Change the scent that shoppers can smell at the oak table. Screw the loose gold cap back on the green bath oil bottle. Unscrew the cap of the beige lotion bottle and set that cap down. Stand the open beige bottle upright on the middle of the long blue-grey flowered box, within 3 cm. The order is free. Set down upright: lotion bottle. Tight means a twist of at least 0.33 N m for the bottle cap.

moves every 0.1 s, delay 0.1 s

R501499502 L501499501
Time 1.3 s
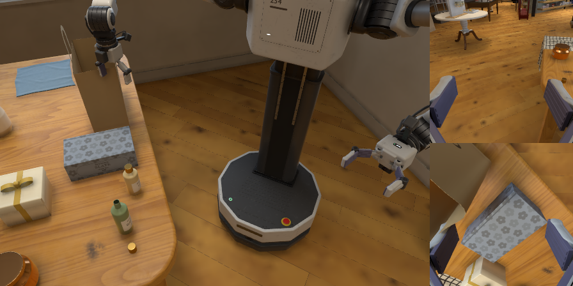C545 R413661491500600500590500455096e425589567 L581637361419507442442507581096e663564400

hold
hold
hold
hold
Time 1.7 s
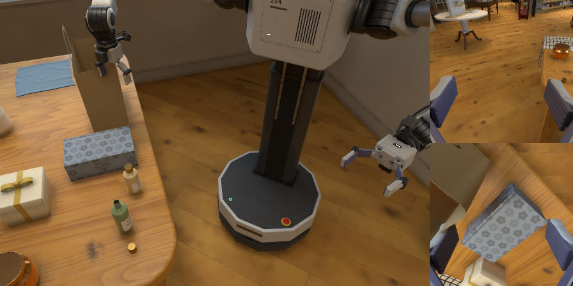C545 R413661491500600500590500455096e425588567 L581637361419507442442507581096e662564400

R505493492499494502460
R510487479499486504460
R515482464499479506466
R518480453499474508500 L503501499
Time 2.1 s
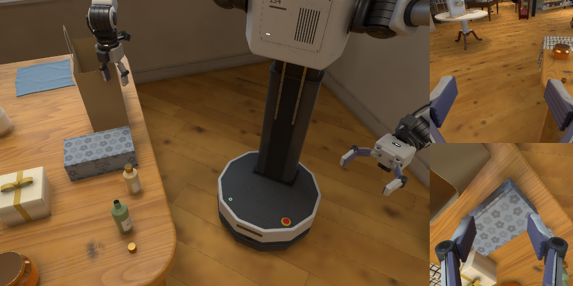C545 R416657483495600499595504471056e427564552 L581636361419507442442507581096e662564400

R519482446499470509500
R518485444500469509500
R516490443500469509500
R515494442501469509500
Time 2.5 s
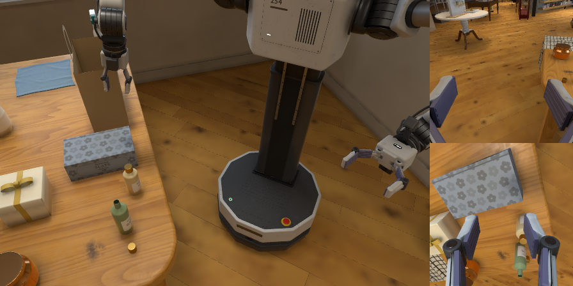C545 R423652461483599497598517512052e442539515 L581637361419507441442506581096e663564400

R514499441502469509500
R513502440503469509500
R513504440504470510500
R512504440504470510500
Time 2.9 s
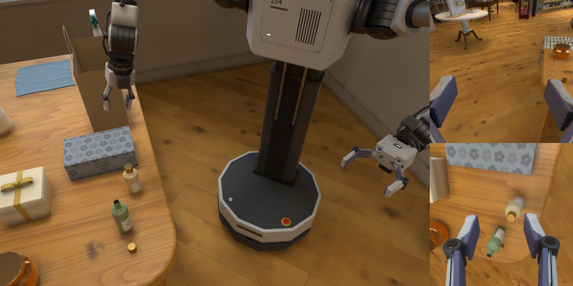C545 R428652437472596494581527551052e461537485 L581637361419507441442506581096e663564401

R512504440505470511500
R512504441506471511500
R512505441507472511500
R512505441507472511500
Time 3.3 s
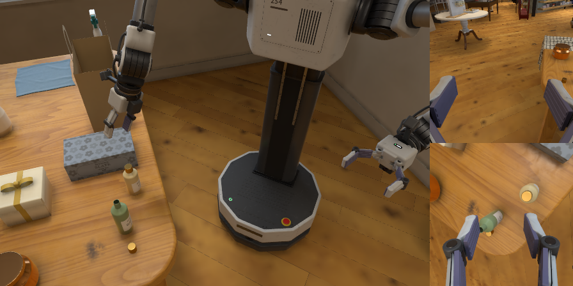C545 R433654412461592490550530581052e477545465 L581637361419507442442506581096e663564401

R511507441508473511500
R510508442509474511500
R509512443510474511500
R508516444511473513500
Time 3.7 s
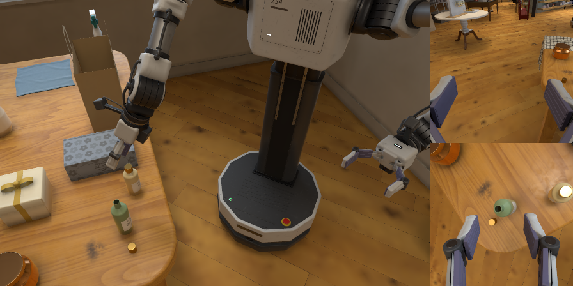C545 R437658388452587487513522597052e487560452 L581637361419507442442506581096e663564401

R507520449511474513500
R505522454512475513500
R503520464510479511500
R501517475507485508500
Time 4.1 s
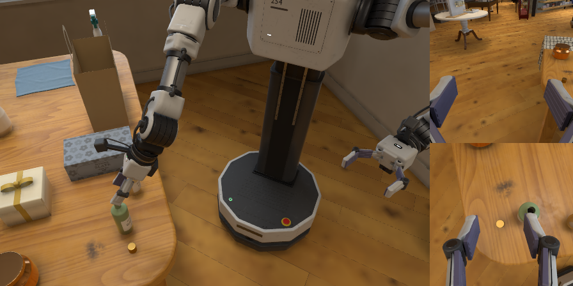C545 R440667369443581484478504598052e490583444 L581637361419507442442506581096e663564401

R500509487503492505500
hold
hold
hold
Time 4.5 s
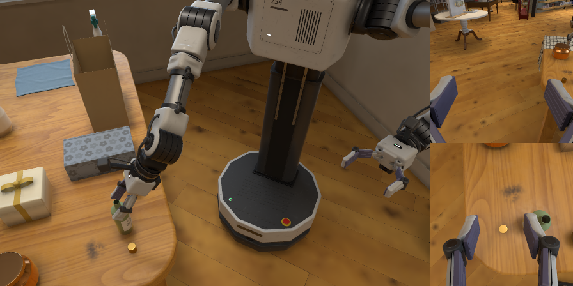C545 R440669365441579483472499596052e490590443 L581637361419507442442506581096e663564401

hold
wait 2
R499499504
hold
hold
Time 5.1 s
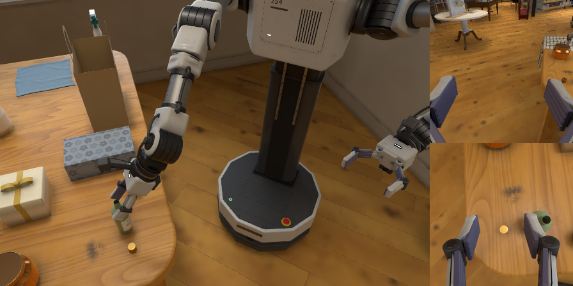C545 R440669366441579483471500596052e490589443 L581637361419507442442506581096e663564401

R500499503
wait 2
R500500502 L500500502
R500504502e499510500 L500504502e495504498
R500510503e499516500 L500510501e496511498
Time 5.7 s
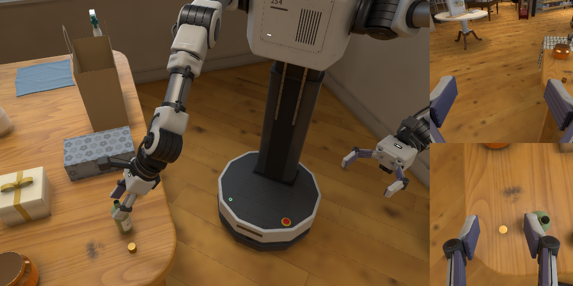C545 R440669366441579483471500596052e490590443 L581637361419507442442506581096e663565400

R499517503e499523500 L500517501e496518498
R499522502e499529500 L499522501e494522497
R500528502e499534499 L499527502e491525495
R500528502e499533499 L500527502e492526495
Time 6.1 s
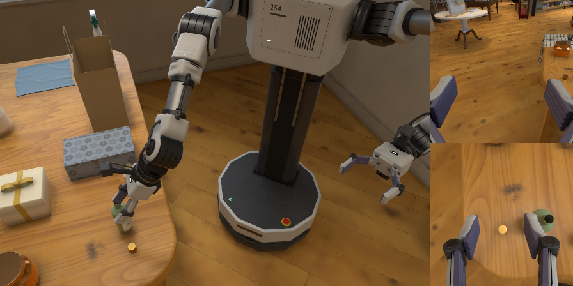C545 R439677366441579483471500596052e490599443 L581645361419507442442506581096e662573400

R500522502e499528500 L500522502e495523497
R500519502e499526500 L500519502e496520499
R500520503e499527500 L500520502e496521498
R500521503e499528500 L500521502e496522498
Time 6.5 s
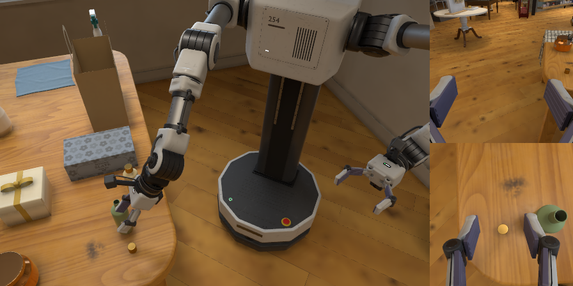C545 R440687366441579483471500596052e490608443 L581655361419507442442506581096e661583399

R499521502e499527500 L499521501e496522498
R500522502e499528500 L499521501e496522498
R500521502e499527500 L500520501e497522499
R500520502e500527500 L500520502e497522499
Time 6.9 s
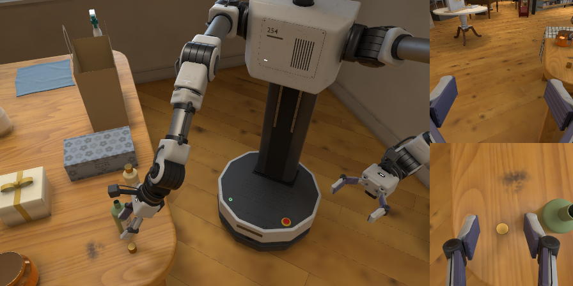C545 R439697366441579483471500596052e490617443 L581664361419507442442506581096e661592399

R500520502e499528500 L500521502e497522499
R500521502e499528500 L500521502e497522499
R500518502e499525500 L500517501e499520500
R500513502e500519500 L500511501e501516502
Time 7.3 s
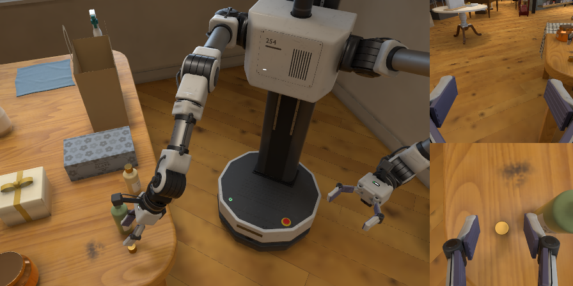C545 R439705366441579483471500596052e490626443 L581673361419507442442506581096e662601400

L500505502e500509501
hold
hold
hold
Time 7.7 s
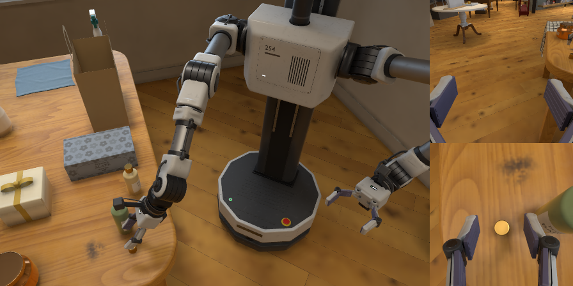C545 R440707366441579483471500596052e490627443 L581675361419507442442506581096e663603401

hold
hold
R500511502500499500494
R500522502
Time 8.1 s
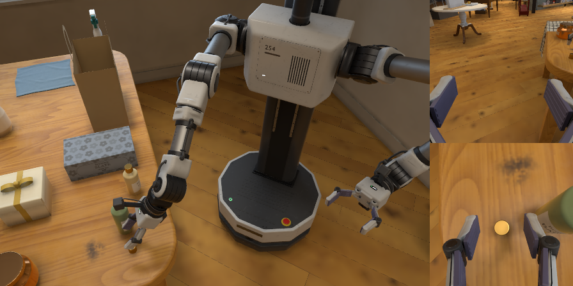C545 R439708366441579483471500596052e490629443 L581675361419507442442506581096e663603401

R500530502
R500529501499500500500
R500525502
R500519502
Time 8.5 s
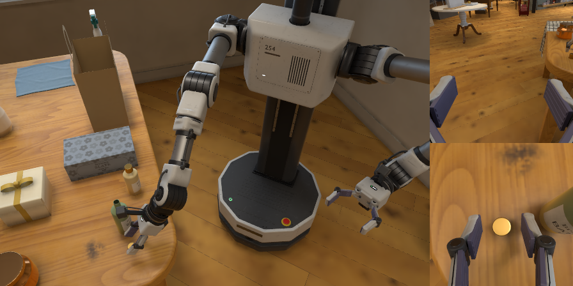C545 R440720366441579482471500596046e489640443 L581676361419507442442506581096e663603401

R500511503
hold
hold
R500499502500500500460
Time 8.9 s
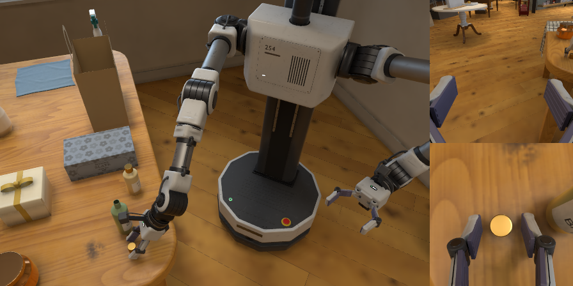C545 R440724366441579482471500596046e489643443 L581675361419507442442506581096e663603401

R500499502500500500460
R500499502500500500460
R500498502499500500475
hold
